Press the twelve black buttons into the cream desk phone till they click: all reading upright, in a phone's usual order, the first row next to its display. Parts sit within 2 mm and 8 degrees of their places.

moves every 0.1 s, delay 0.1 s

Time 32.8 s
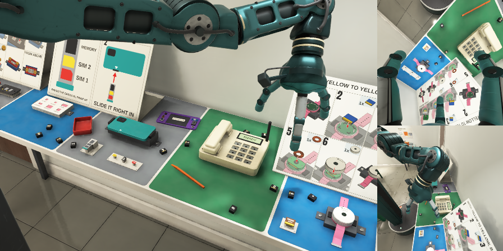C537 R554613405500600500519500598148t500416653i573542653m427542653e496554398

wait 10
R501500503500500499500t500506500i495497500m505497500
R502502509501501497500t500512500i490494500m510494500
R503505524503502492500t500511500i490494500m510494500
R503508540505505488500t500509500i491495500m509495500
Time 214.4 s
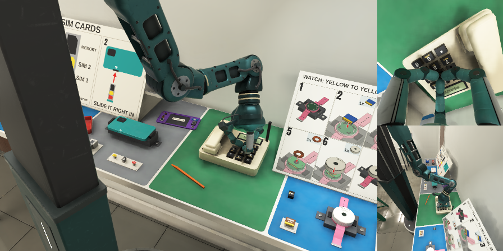C537 R539671448500600500495500600007t500488637i510506637m490506637e486600428

R500503500t500501500
R500503500
R500504500
R500505500
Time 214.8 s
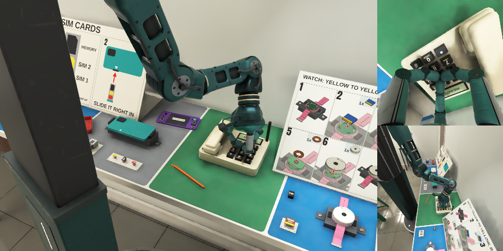C537 R539672448500600500495500600005t500489636i509505636m491505636e486600428

R500506500
R500508500
R501501501
R500500500
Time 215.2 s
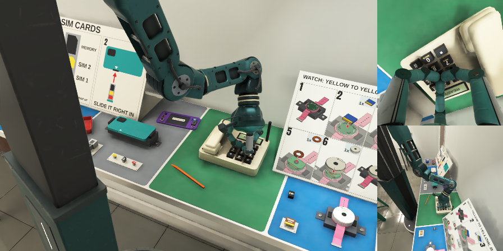C537 R539673448501600500495500600005t500490636i509505636m491505636e486599428

Rt500500501i500500501
R500501500
hold
hold
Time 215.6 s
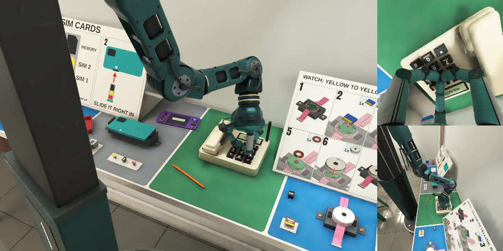C537 R539673448500600500495500600005t500490636i509505636m491505637e486600428

Rt500499501
Rt500493501i506503501m494503500
R499501499t500487501i510506501m489506500
Rt500486501i512507501m490506500
Rt500489501i509505500
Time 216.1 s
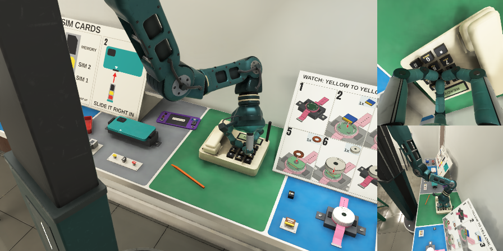C537 R539673448500600500495500600013t500485636i513507636m487507636e486600428

Rt500493500i502501499
Rt500496501
R500498500t500498501i497499500
R500493500500501500500t500500501
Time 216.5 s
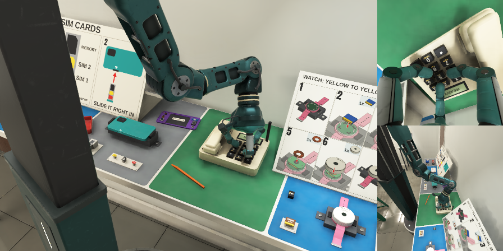C537 R539673448500600500495500600030t500474636i520511636m481511636e486600428

R501487499501505498500t500503500m501500500
R502484497503511496500t500502500i502501500m499501500
R503487493506520492500i503502500m498501500
R505493490508529488500t500499500
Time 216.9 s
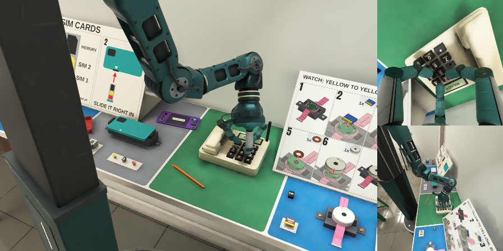C537 R539668447503600502502498600029t500476637i518511637m481511636e485600426

R506499488511537487500
R507501488515541487500
R508501487516542489500
R508500487516542492500
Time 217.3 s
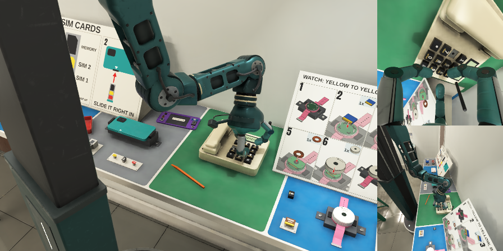C537 R542667443524596511548479585033t500475637i521512637m479512637e479602420

R508500487516542496500
R509500487516542500500
R509500487515542504500
R510500487514541507500
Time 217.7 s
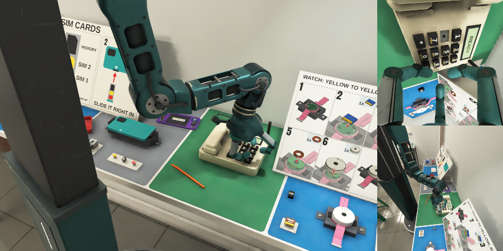C537 R546666438538591512584460536033t500475637i521512637m479512637e476603416

R510500487512541511500
R511499487511542514500
R512499487509543516500
R512500487506543518500
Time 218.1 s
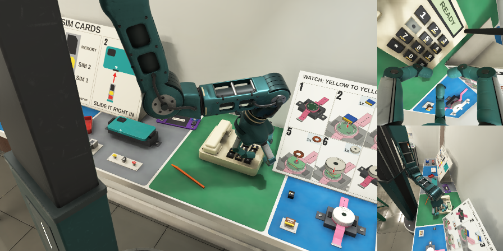C537 R550666432531595508592472474033t500475637i521512637m479512637e483602414

R512500487504543518500
R511500487502543517500
R510500487501544514500
R510499487501545509500
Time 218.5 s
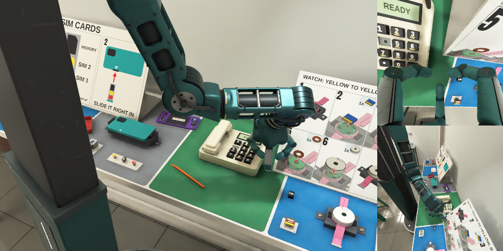C537 R554667427509600501563495422033t500475637i521512637m479512637e495598412

R509499487501545504500
R508499487500544501500
R508499487500544500500
R509499488500545500500
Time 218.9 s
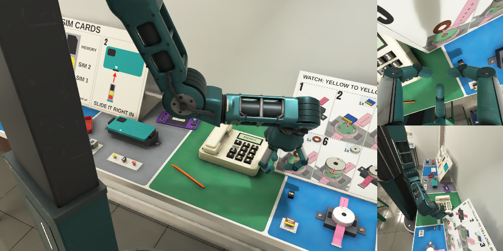C537 R558666421500600500504500400033t500475637i521512637m479512637e494599409

R509501488500545500500
R510501487499544500500
R510501487499544499500
R509501487499544499500
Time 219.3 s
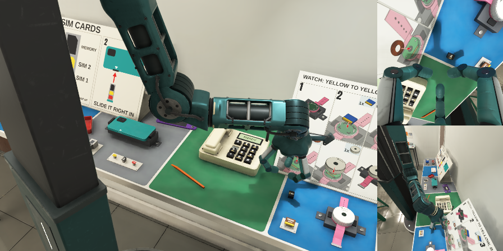C537 R562666416499600500443500418033t500475637i521512637m479512637e487601409

R507505488500541499500
R507512489500538499500
R506518492499530500500
R505522495499520500500
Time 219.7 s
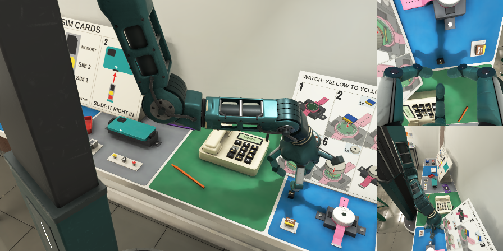C537 R565669411500600501406500465033t500475637i521512637m479512637e484602410

R503519497500511500500
R500513499
R499506500
R499502500499500499500
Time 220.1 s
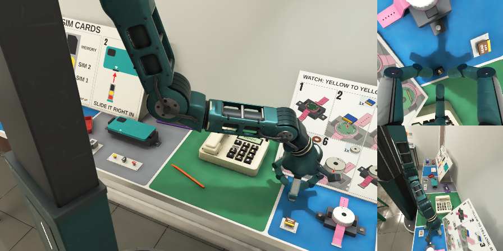C537 R567676409500600500401500484033t500475637i521512637m479512637e486601410

hold
R500500500500500500500
hold
hold
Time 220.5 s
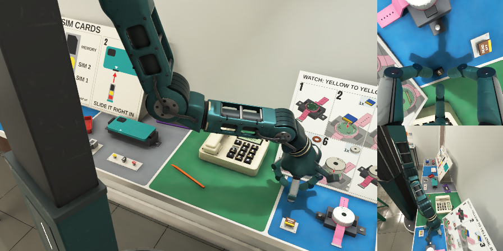C537 R567677409500600500401500484033t500475637i521512637m479512637e486601410

R500502500
R500503500
R500505501
R500505501
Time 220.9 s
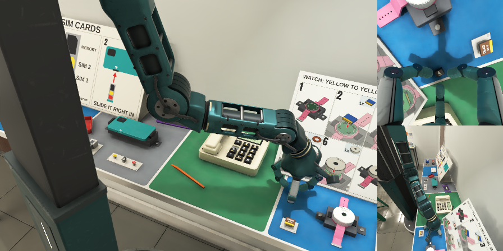C537 R567677409500600500401500484033t500475637i521512637m479512637e486601410

R500506501
R501505501
R500505500
R500504500
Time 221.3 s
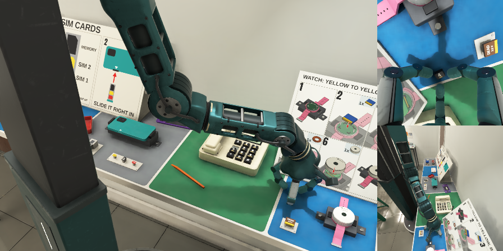C537 R567680409500600500401500484033t500475637i521512637m479512637e487601410

hold
R500501500
hold
hold
hold
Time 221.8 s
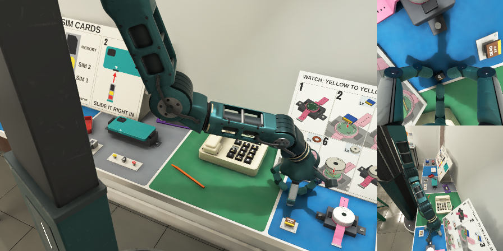C537 R567681409500600500401500484033t500475637i521512637m479512637e487601410

Rt500506500i496498500m504498500
Ri495497500
Rt500506500m504497500
Rt500504500i495497500m504497500
Rt500503500i495497500m504497500
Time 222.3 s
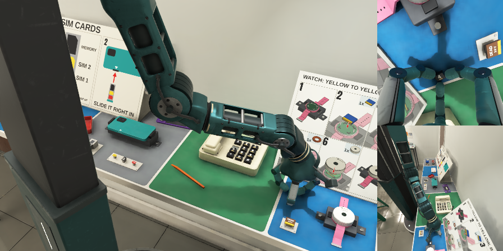C537 R567681409500600500401500484022t500481637i517510637m482510637e487601410

Rt500504500m504497500
Rt500504500i495497500m505497500
Rt500500499i498499500m501500500
Rt500502497i497498497m504498497
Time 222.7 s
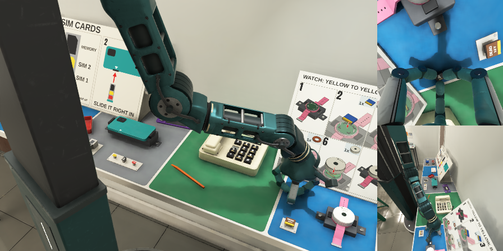C537 R567681409500600500401500484015t500484638i513507638m485509638e487601410

Rt500504496i494497495m507496495
hold
Ri496498497m506496495
hold
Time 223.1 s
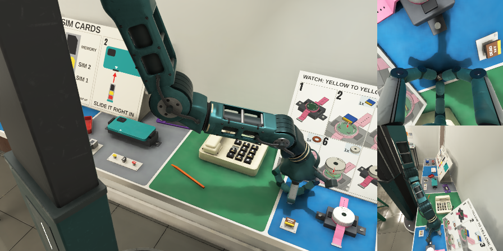C537 R567681409500600500401500484015t500483637i512507636m486508637e487601410

hold
R500496500
R499491501500499500500
R496479506500495500500
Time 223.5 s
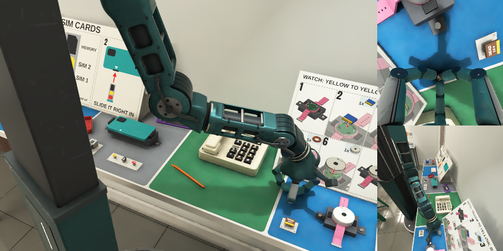C537 R567680409500600500401500484015t500483637i511507636m485508637e487601410

R491468512500488500500
R482463522500477500500
R474466531500468500500t500505497i496497498m507495495
R467478539500460501500t500506496i495497497m508494493
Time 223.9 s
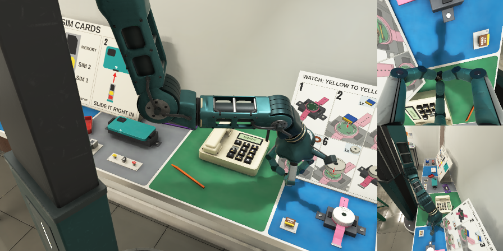C537 R562667416501600500408501462015t500483637i511507636m486508637e481603411

R464490543500455501500m508494493
R462497546500453501500m508494493
R462499546501453501500m508494493
R464500543501455501500m508494493
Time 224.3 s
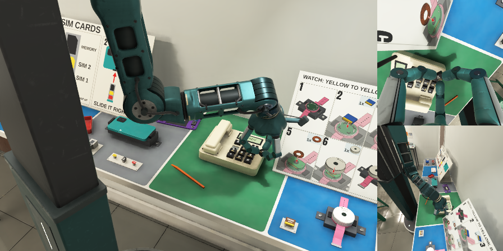C537 R547663434501600499448499415014t500483637i511506636m486508637e472604412

R467503540501459501500m508494493
R475510531501468501500m508493493
R483516521501478501500m508493493
R492515511501488501500m508493493
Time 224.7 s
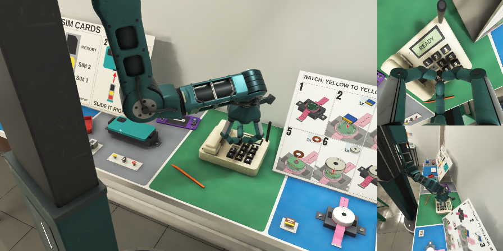C537 R535665448501600499498499400014t500483637i511506636m486508637e470604413

R497510505t500505497i497498498m507494494
R500505501i497498498m507494494
R499502500m507494494
Rm507494494
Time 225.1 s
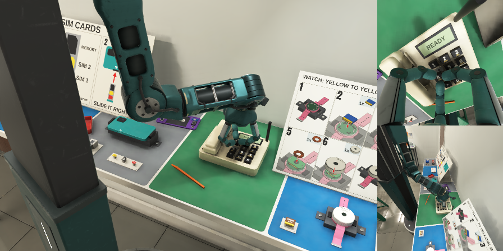C537 R534669450500600500505500400014t500483637i511506636m486508637e471604414

Rm507493494
Rm507493494
R500502500m507493493
R500504500t500506496m507493493
R501506500m507493493
